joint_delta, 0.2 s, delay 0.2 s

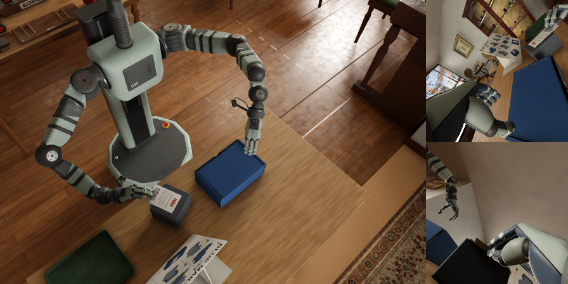R joints 63 63 63 87 -74 -21 -86, 530 -255 856, 70 68 -22, 22 9 97, 0, tips 13 35 104, 21 43 106, 4 45 104, -9 34 49. L joints 101 32 96 65 56 -14 -98, 652 118 947, 14 -16 -98, -65 73 -21, 51, tips 12 -7 104, 18 -71 105, 4 -71 105, -10 -71 102. Torso joints 603. Base. Camera 1063 -432 2017, -40 36 -84, 66 75 1

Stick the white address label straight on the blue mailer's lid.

R497523533533536492483501t502515494i496490496m500494498r500502498 L498501500502499501500499t500500500i500500500m499501501r500500500 T502 B500500500
